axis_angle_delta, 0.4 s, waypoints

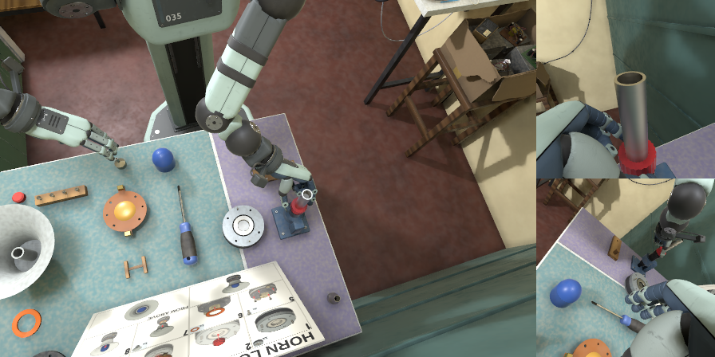R 336 -283 199, 0 0 -100, 48 88 0, 81, tips 13 -10 103, 18 89 104, 3 89 105, -11 90 102. L 586 83 127, 67 -6 -74, -10 -100 0, 25, tips 13 -13 104, 13 -64 105, 5 -37 62, -8 -33 55. Base. Camera 713 -120 807, -28 22 -93, 38 92 10

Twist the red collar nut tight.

right position: 0.0 0.0 0.0
left position: 0.0 0.0 -0.1; gripper: 0.5; thumb: 0.0 -1.4 -0.2; index: 0.1 1.5 -0.3; middle: 0.0 0.0 -0.3; ring: 0.0 -0.1 -0.2
base: 0.0 0.0 0.0
